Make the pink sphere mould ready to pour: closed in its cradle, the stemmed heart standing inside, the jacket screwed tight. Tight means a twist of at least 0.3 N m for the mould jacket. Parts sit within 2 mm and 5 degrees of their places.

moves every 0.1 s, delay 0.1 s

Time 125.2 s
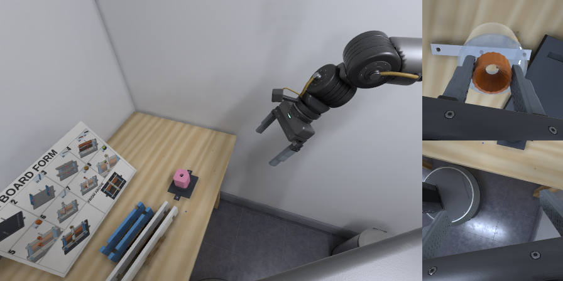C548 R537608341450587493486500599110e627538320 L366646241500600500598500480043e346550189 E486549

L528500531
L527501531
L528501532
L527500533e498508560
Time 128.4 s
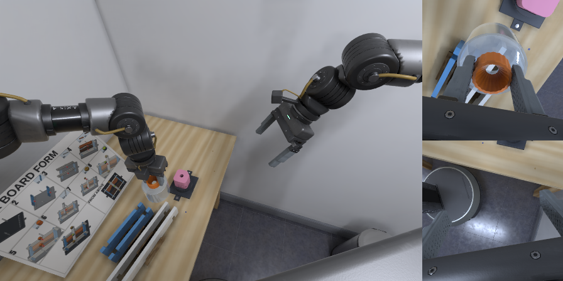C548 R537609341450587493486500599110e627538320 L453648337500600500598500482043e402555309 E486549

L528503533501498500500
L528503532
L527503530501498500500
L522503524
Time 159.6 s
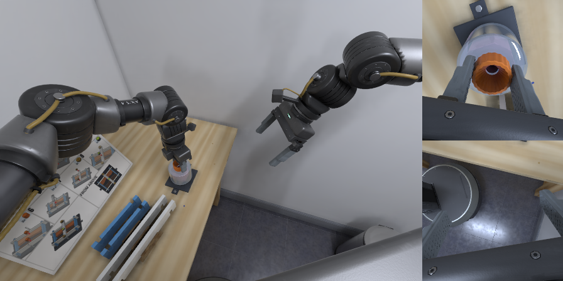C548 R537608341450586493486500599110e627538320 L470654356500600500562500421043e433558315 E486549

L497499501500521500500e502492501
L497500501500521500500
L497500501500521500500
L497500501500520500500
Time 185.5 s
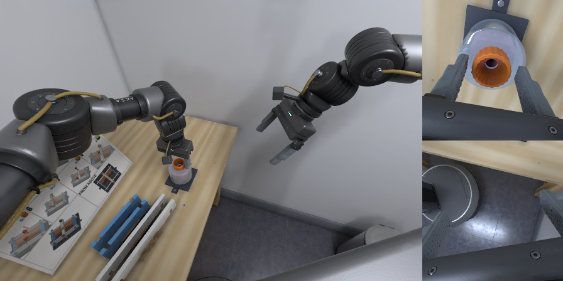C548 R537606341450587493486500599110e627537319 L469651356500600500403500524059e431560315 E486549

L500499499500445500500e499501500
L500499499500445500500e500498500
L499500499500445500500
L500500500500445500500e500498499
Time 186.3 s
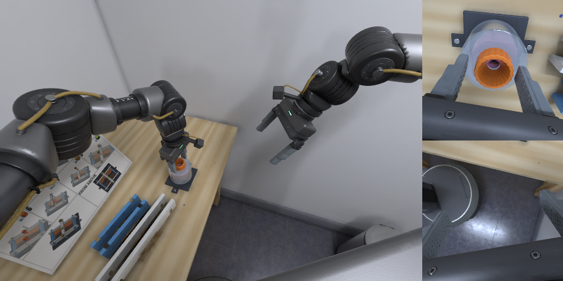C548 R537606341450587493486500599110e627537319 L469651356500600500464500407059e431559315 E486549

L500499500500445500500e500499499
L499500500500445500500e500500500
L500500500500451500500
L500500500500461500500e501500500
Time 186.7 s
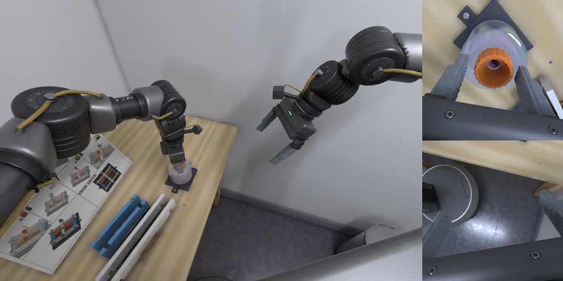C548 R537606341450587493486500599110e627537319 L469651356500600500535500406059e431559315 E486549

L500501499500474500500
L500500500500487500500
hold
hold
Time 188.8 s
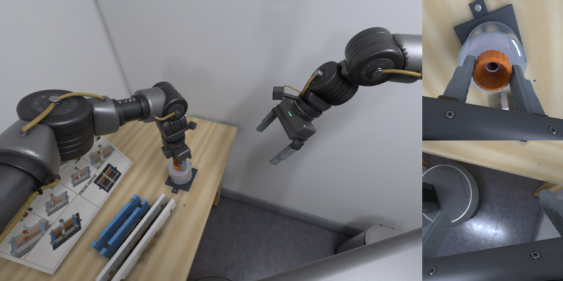C548 R537606341450587493486500599110e627537319 L470652356499600500561500421043e432560315 E486549

L501501500500513500500
L501501500500515500500
L501501500500516500500
L501501500500516500500e501493500
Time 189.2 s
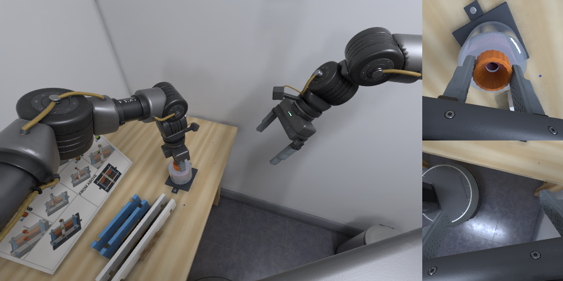C548 R537606341450587493486500599110e627537320 L470652356500600500549500413043e432559315 E486549

L501501500500516500500
L501501500500516500500
L500501501500516500500
L500501501500516500500
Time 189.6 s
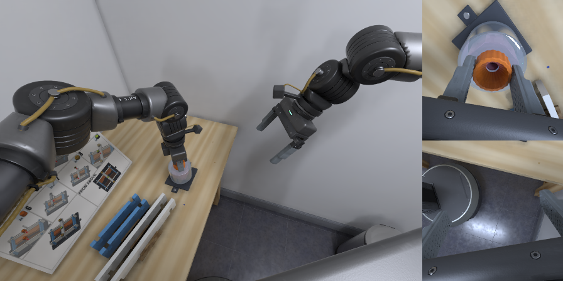C548 R537605341450587493486500599110e627537319 L470651356500600500530500405043e432556315 E486549

L500500501500516500500
L500500501500516500500
L500500501500515500500
L500500501500515500500
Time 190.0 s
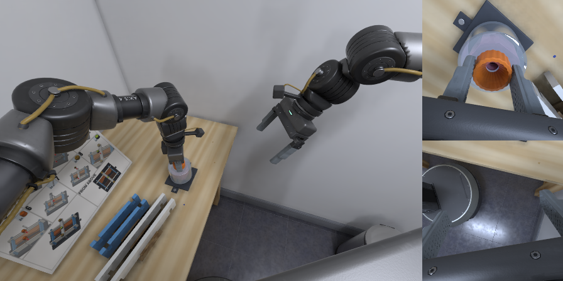C548 R537605341450587493486500599110e627537319 L470651356500600500510500401043e433555315 E486549

L500500501500515500500
L500500501500516500500
L500500502500516500500
L500500502500516500500
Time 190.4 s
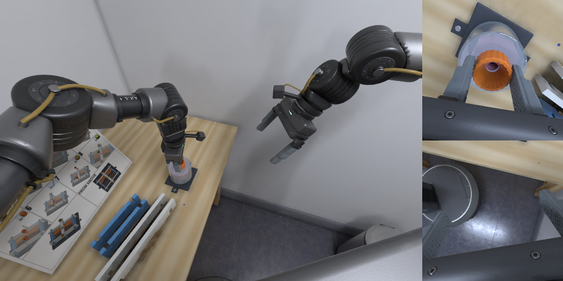C548 R537605341450587493486500599110e627537319 L470651356500600500491500400043e433554315 E486549

L500500502500516500500
L500500500500497500500
hold
hold
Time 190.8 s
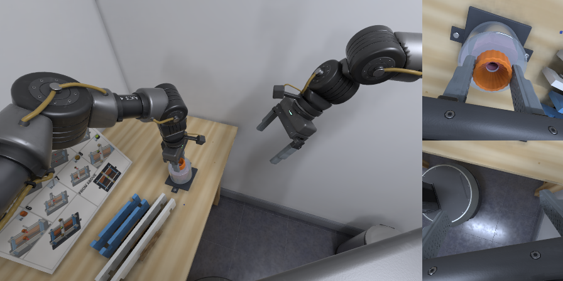C548 R537605341450587493486500599110e627537320 L470651356500600500477500403043e433553315 E486549

hold
hold
L500500501500500500500
L500500501500502500500
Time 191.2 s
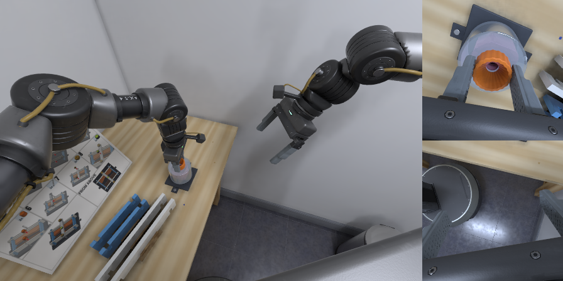C548 R537605341450587493486500599110e627537319 L470651356500600500484500401043e433553315 E486549

L500500501500503500500
L500500501500504500500
hold
hold
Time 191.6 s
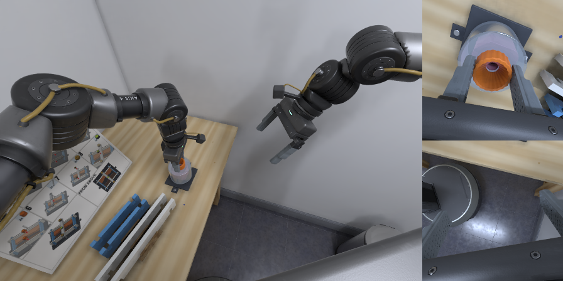C548 R537605341450587493486500599110e627537319 L470651356500600500481500402043e433553315 E486549

hold
L500500501500503500500
L501500501500504500500
L501500501500504500500
L501500501500504500500
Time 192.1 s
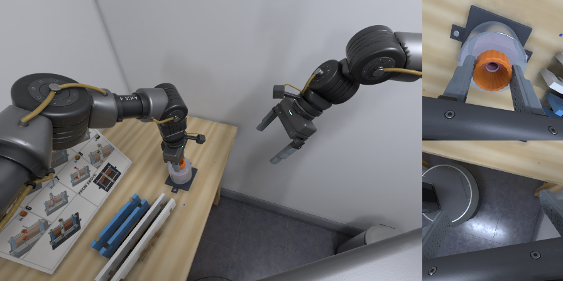C548 R537605341450587493486500599110e627537319 L470651356500600500479500402043e433553315 E486549

hold
hold
hold
L500500501500503500500
L500500501500504500500
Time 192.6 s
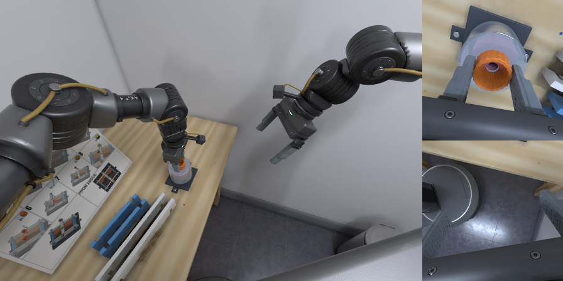C548 R537605341450587493486500599110e627537319 L470651356500600500477500403043e433553315 E486549

L500500500500504500500
L500500500500504500500
hold
hold
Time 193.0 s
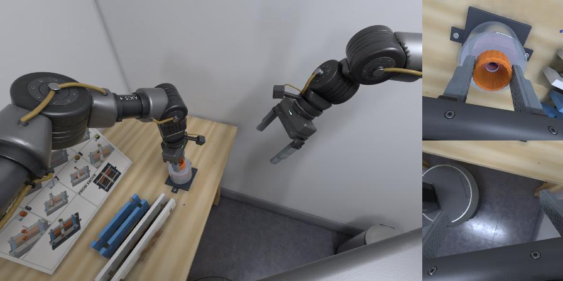C548 R537605341450587493486500599110e627537319 L470651355500600500474500404043e433553315 E486549

hold
L500500500500503500500
L500501500500504500500
L500501500500505500500
hold
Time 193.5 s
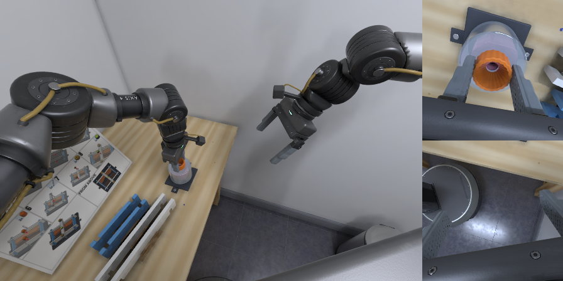C548 R537605341450587493486500599110e627537319 L470651355500600500471500404043e433553315 E486549

L500501500500503500500
hold
hold
L500501500500502500519
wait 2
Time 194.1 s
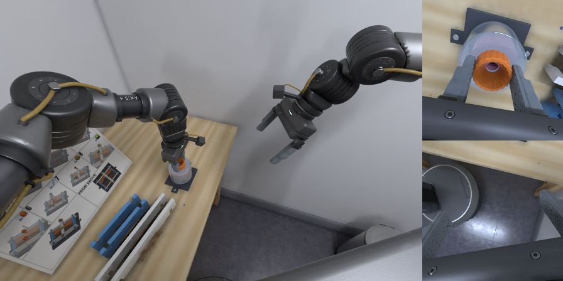C548 R537605341450587493486500599110e627537319 L470651355500600500469500405043e433553315 E486549

hold
hold
hold
L500497500500500500505
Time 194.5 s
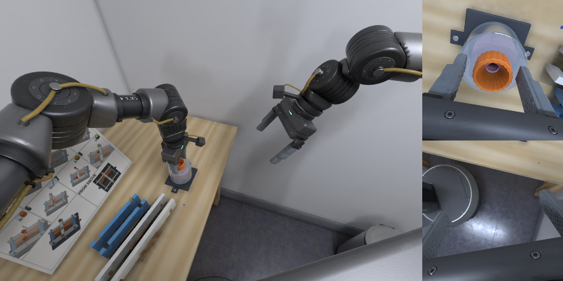C548 R537605341450587493486500599110e627537319 L470652355500600500468500405062e433553315 E486549

L499492499
L499485500500500500505
L499479500
L500476500500500500506
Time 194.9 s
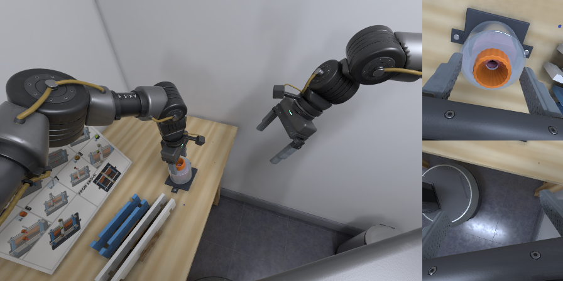C548 R537605341450587493486500599110e627537319 L470649355500600500468500405072e432551315 E486549

L500475500
L499476499500500500505
L497477498
L495478496500500500505
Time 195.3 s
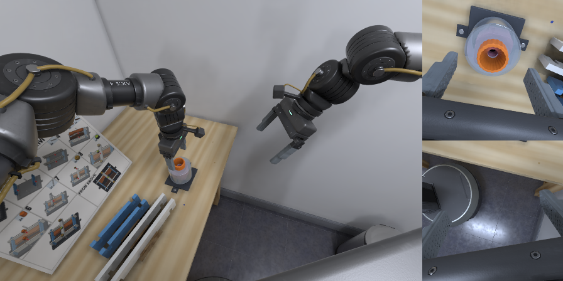C548 R537605341450587493486500599110e627537319 L470640355500600501468501405083e431544315 E486549

L492478492e487480497
L489480488499500500506e483480496
L487481485
L488484485499500500505
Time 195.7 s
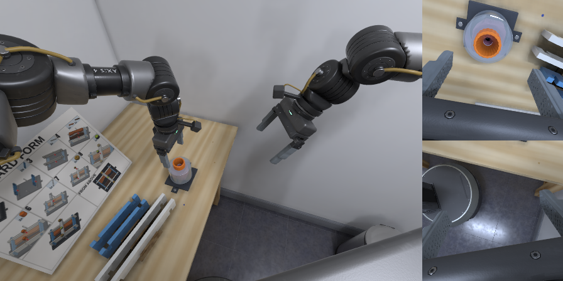C548 R537605341450586493486500599110e627537319 L467632353500600501468501405094e426537314 E486549

L490487486500500500500
L493492490
L496496495
hold
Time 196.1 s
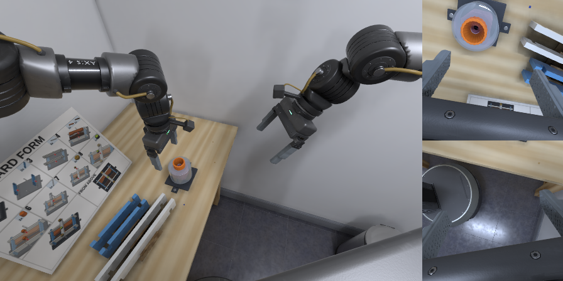C548 R537605341450587493486500599110e627537319 L463627348500600501468500405099e419533312 E486549

hold
hold
L500500499
L500500499
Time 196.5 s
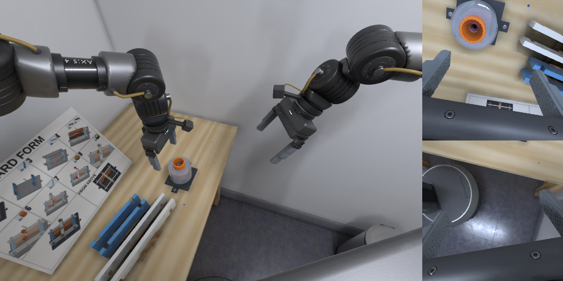C548 R537605341450587493486500599110e627537319 L463626347500600500468500405099e419532312 E486549

hold
hold
hold
hold
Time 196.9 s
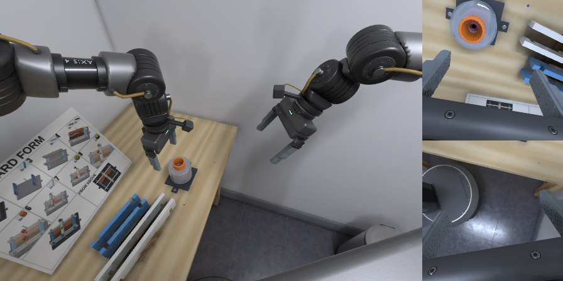C548 R537605341450587493486500599110e627537319 L463626347500600500468500405099e419533312 E486549

hold
hold
hold
hold
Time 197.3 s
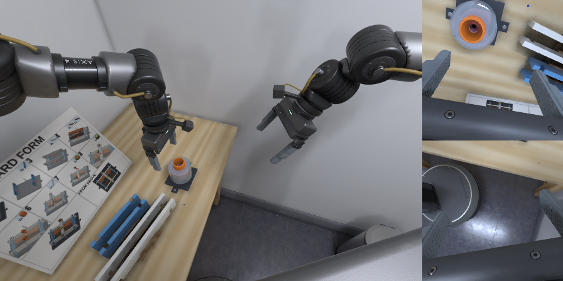C548 R537605341450587493486500599110e627537319 L463626347500600500468500405099e419533312 E486549

done
